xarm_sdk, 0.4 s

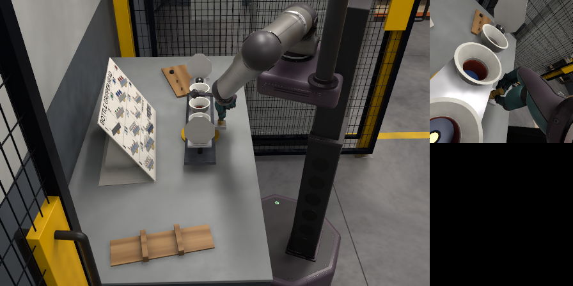R 294 47 91, -1 -8 -100, 30 -95 8, 7, tips 15 35 124, 24 60 125, 6 54 124, -10 43 56, -22 42 51. Base. Camera -147 1282 1033, 27 -72 -63, -93 -36 0
arm.set_servo_cartesian([293.8, 47.2, 90.9, 175.7, 1.8, 17.2])
arm.set_gripper_position(66)
arm.move_thumb(15.2, 34.6, 123.9)
arm.move_index(23.6, 60.0, 125.1)
arm.move_middle(6.5, 54.0, 124.1)
arm.move_ring(-9.9, 43.3, 56.0)
arm.move_little(-21.8, 41.9, 50.8)
base.move(0.0, 0.0, 0.0)

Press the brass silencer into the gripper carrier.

arm.set_servo_cartesian([294.3, 46.8, 94.4, 175.7, 1.9, 17.3])
arm.set_gripper_position(0)
arm.move_thumb(16.1, 56.0, 116.1)
arm.move_index(20.6, 43.0, 118.1)
arm.move_middle(5.9, 46.8, 120.5)
arm.move_ring(-10.0, 43.5, 55.9)
arm.move_little(-21.1, 41.1, 51.4)
base.move(-0.1, -0.1, 0.0)
